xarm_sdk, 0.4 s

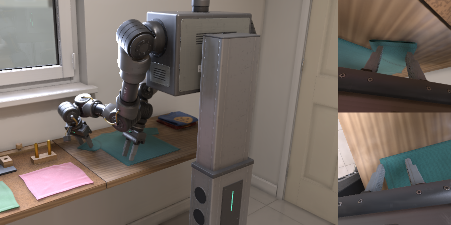R 289 160 32, 0 33 -94, 100 0 -1, 45. L 521 249 30, 21 -45 -87, 92 38 2, 49. Base. Camera -947 905 697, 75 -59 -31, -61 -79 3
right.set_servo_cartesian([289.1, 159.6, 32.4, -179.6, -19.5, 89.6])
right.set_gripper_position(348)
left.set_servo_cartesian([520.6, 249.4, 29.6, 178.6, 29.4, 111.9])
left.set_gripper_position(379)
base.move(0.0, 0.0, 0.0)

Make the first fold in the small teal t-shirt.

right.set_servo_cartesian([288.8, 162.0, 29.0, -180.0, -19.8, 91.0])
right.set_gripper_position(317)
left.set_servo_cartesian([521.2, 251.8, 27.6, 179.4, 29.6, 114.9])
left.set_gripper_position(355)
